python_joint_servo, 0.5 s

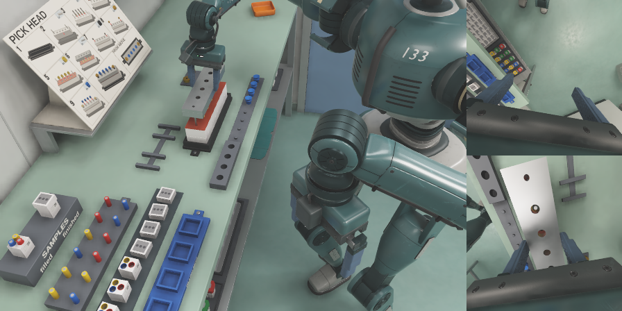R joints 85 90 -84 121 -94 90 -14, 348 -416 135, 5 -6 -100, 71 -70 8, 58. L joints 99 46 -77 96 -82 108 -128, 466 229 265, 0 0 -100, 0 100 0, 110. Torso joints 432. Base. Camera 745 491 822, -33 -63 -70, -86 51 -6
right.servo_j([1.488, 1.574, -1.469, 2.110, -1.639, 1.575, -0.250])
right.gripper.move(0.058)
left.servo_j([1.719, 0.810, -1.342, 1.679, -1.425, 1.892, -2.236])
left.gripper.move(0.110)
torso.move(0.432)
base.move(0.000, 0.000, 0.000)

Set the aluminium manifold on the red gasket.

right.servo_j([1.478, 1.576, -1.474, 2.114, -1.648, 1.562, -0.248])
right.gripper.move(0.047)
left.servo_j([1.719, 0.813, -1.342, 1.681, -1.425, 1.891, -2.236])
